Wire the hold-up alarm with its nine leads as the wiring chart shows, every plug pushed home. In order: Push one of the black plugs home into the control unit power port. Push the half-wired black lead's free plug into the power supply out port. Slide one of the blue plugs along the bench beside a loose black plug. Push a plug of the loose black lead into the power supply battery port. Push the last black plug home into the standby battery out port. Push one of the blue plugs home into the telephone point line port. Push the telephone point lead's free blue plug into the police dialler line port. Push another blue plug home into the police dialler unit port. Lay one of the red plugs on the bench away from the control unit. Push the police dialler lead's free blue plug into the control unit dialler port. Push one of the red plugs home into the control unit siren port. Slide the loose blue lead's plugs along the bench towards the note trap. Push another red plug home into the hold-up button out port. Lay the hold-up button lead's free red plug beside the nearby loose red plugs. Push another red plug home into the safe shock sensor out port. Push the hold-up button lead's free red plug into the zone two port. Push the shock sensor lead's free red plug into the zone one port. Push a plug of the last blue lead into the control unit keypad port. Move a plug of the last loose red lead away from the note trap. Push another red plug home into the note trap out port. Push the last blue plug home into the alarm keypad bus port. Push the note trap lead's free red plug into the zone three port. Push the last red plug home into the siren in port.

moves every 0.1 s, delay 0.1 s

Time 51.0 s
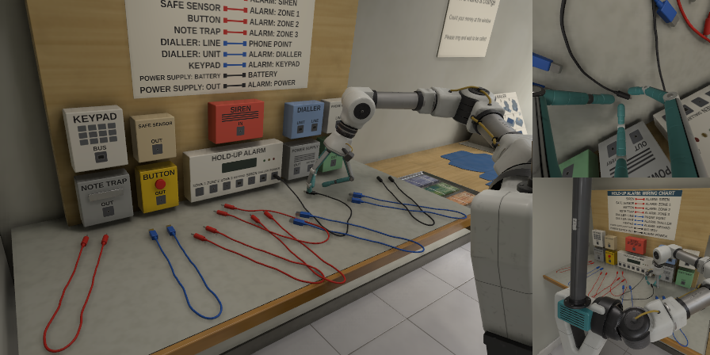C523 R544621519468594510410466529029t500481667i519511700m481511699e656549522

R500505499e499501500
R500503499
R500502499
hold
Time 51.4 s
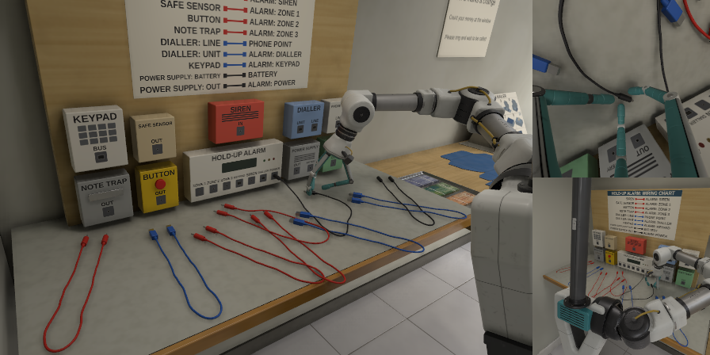C523 R544623519468594510410466529029t500481667i519511700m481511699e656549522

hold
hold
Ri495497501m505497501
hold
Ri494497501m505497501
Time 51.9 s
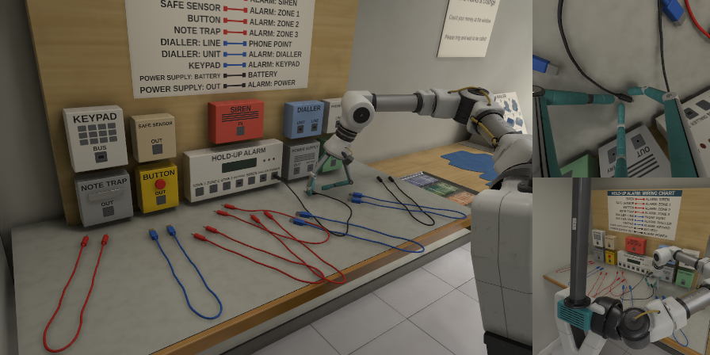C523 R544623519468594510410466529024t500481667i516509700m485509700e656549522

Ri492496499m507496499
Ri492496499m507496499
Ri492495498
Ri491495498m507497499
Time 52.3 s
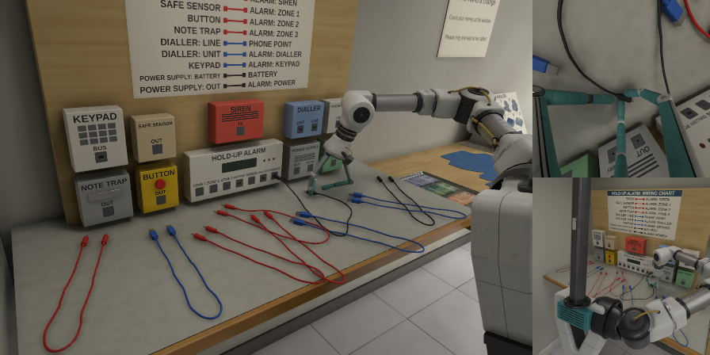C523 R544623519467594510410466529017t500481667i511506701m489506700e656549522

Ri490495497m509496498
Ri489495496m510497498
Ri488495496m512497497
Ri488496496m513497496
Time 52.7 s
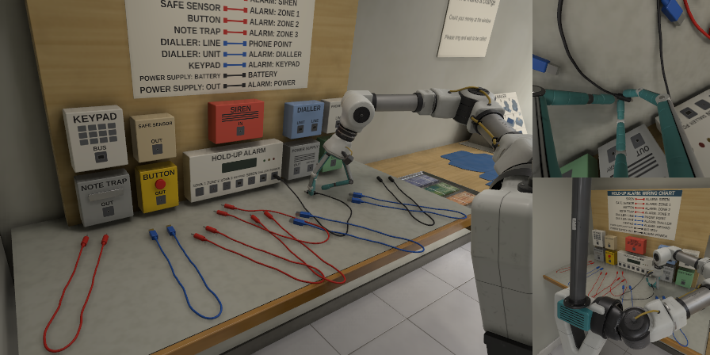C523 R544622519467594511411466529015t500481667i510504700m489505701e656549522

Ri487498496m513498496
Ri487499496
hold
R500498498
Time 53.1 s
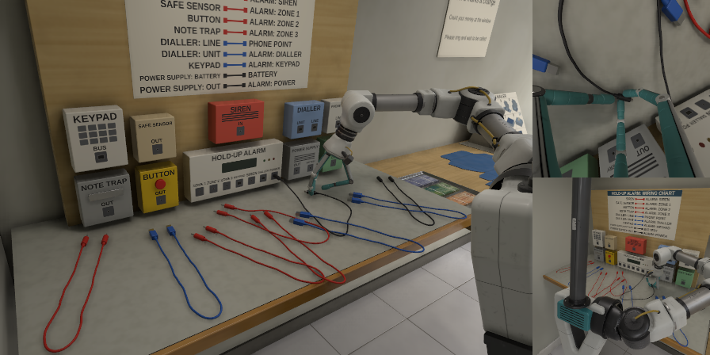C523 R544622519467594511410466529015t500481667i510505700m489505701e656549522

R500493498
R500486498500504500500
R499479497501511500500
R497475499501518500500
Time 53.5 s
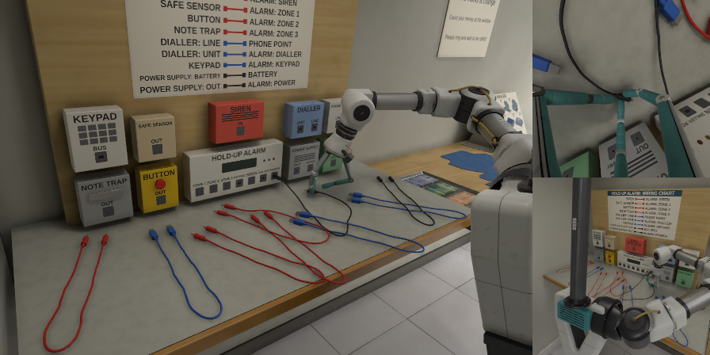C523 R544619519468594512412466532015t500481667i510505700m489505701e656548522

R496475502501522500500
R494478508500524500500
R493485512500525500500
R492492515500525500500e482488496
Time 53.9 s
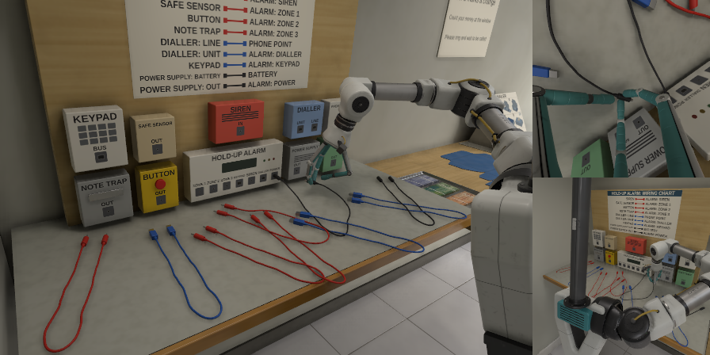C523 R543613522472594520422466553015t500481667i510505700m489505701e652542520

R491497515500525500500
R491499514501524500500
R490499512501524500500
R491500510501519500500
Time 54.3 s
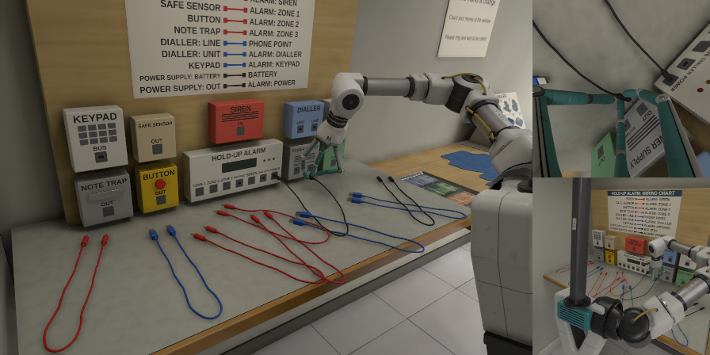C523 R541612527479594526440466572015t500481667i509505700m489505701e645539519

R492500508500513500500
R495500505500506500500
hold
hold
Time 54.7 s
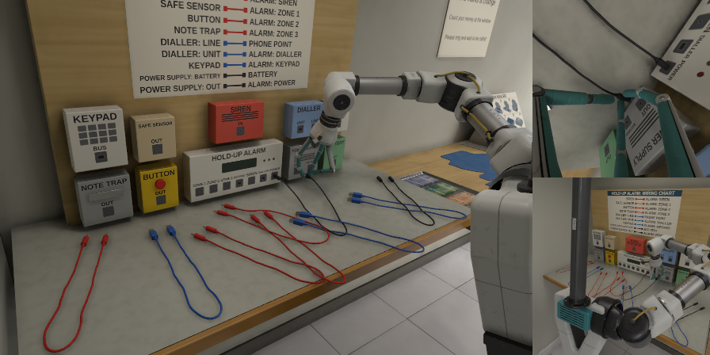C523 R539613530482594529448466578015t500481667i509505700m489505701e641538518

hold
hold
R495498505499501499500
R490497511498502499500
R489497512
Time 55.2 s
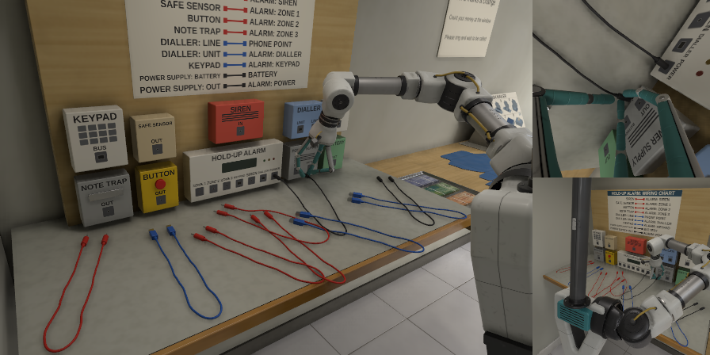C523 R538613531483594528449467579015t500481667i509505700m489505701e640539518

R491498510499502499500
R495498506
R496498504
R497499504
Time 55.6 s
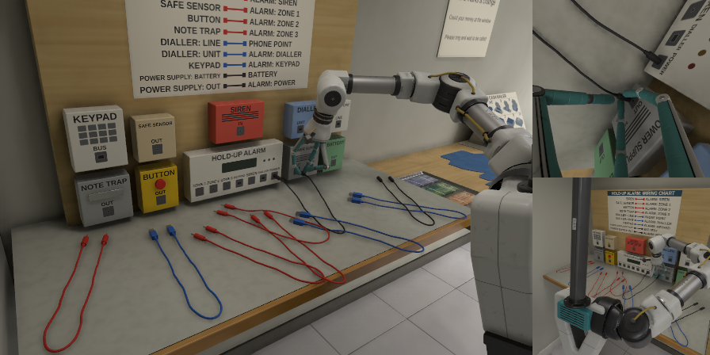C523 R536612535484595527450468580015t500481667i509505700m489505701e637539518

R497498504
R497498504
R496498504
R496498504
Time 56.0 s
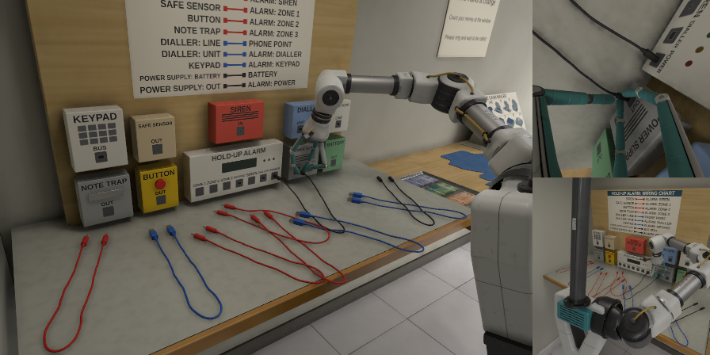C523 R535612536484595527450469580013t500481667i509502700m490502700e636540518

R496499504
R497499504
R497499504
hold
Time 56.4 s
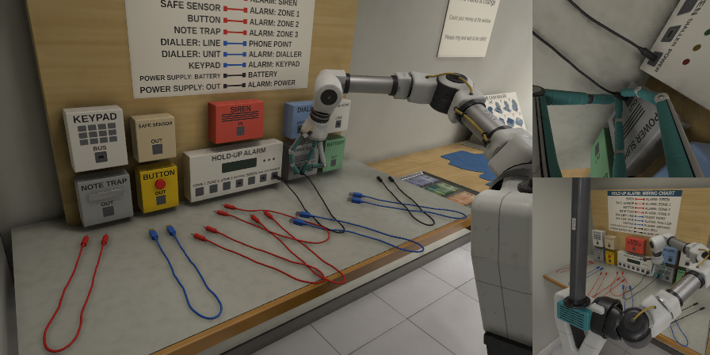C523 R534612537484595527450469580013t500481667i509501699m490500700e635540518

hold
hold
hold
R501500497i499504500
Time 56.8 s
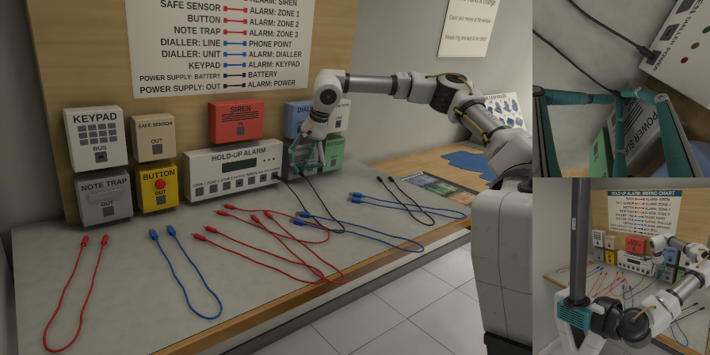C523 R534612537484595527450469580011t500481667i508501699m491501700e635540518

R503500494i499507500
R503500493i498509501
Ri496508500
Ri493505500
